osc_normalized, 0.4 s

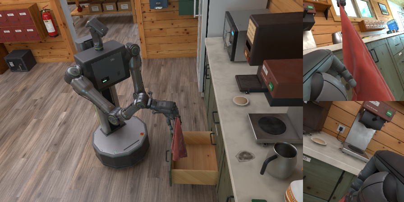R 774 95 963, 24 41 -88, 74 52 43, 0, tips 17 50 149, 19 66 151, 8 53 74, -12 51 66, -26 50 60. L 703 141 721, 65 -29 -71, -75 -7 -66, 21, tips 18 -28 148, 18 -83 149, 8 -52 88, -12 -48 79, -25 -46 71. Camera 1554 -623 1947, -64 44 -63, 63 77 -10

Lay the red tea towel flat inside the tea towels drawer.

[0.000, 0.000, 0.000, 0.000, 0.000, 0.000, 1.00, 0.000, 0.000, 0.000, 0.000, 0.000, 0.000, 0.000, 0.000, 0.000, 0.000, 0.000, 0.000, 0.000, 0.000, 0.000, -0.038, 0.040, -0.019, -0.156, 0.050, 0.083, 0.63, 0.000, 0.000, 0.000, 0.000, 0.000, 0.000, 0.000, 0.000, 0.000, 0.000, 0.000, 0.000, 0.000, 0.000, 0.000]
